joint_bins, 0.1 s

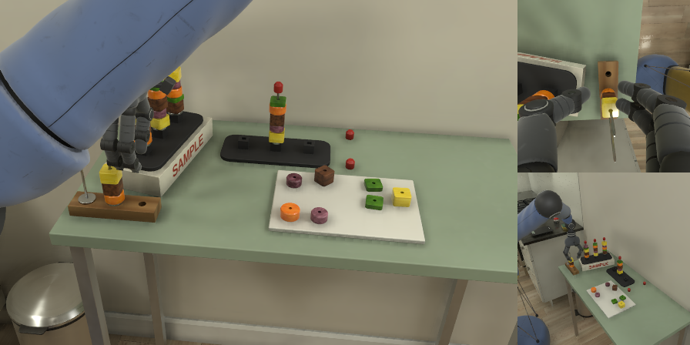R joints -32 130 35 135 -62 22 -7, 536 -330 131, -2 2 -100, -98 19 3, 41, tips 0 -32 177, 15 31 178, -15 31 178. Torso joints 605. Base. Camera -336 -565 674, 83 0 -56, 1 -100 1

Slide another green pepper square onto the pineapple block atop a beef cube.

133 121 120 122 123 128 127 68 128 128 128 128 128 128 128 128 128 128 128 128 128
